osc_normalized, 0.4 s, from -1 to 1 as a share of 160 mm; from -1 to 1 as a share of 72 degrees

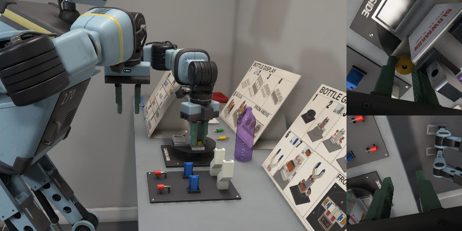R 343 -218 203, -1 9 -100, -99 -16 0, 33. L 531 -87 77, 0 0 -100, 80 60 0, 24. Base. Camera 527 -1025 425, -8 96 -28, 100 9 3

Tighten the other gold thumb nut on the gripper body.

[0.000, 0.000, 0.000, 0.000, 0.000, 0.000, 0.39, -0.013, -0.007, -0.005, 0.001, -0.001, -0.449, 0.99, 0.000, 0.000, 0.000]
